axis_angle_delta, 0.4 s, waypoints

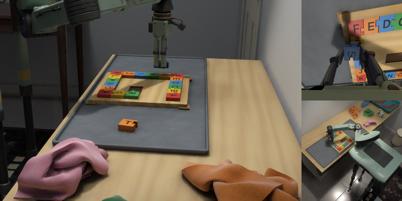R 671 38 85, 1 1 -100, -14 -99 -1, 42. Base. Camera 819 -1593 517, -11 93 -34, 99 12 1

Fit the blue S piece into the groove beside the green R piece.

position: -3.1 -8.4 0.1; rotation: -0.02 0.00 1.00 42.6; gripper: 3.4
base: 0.0 0.0 0.0
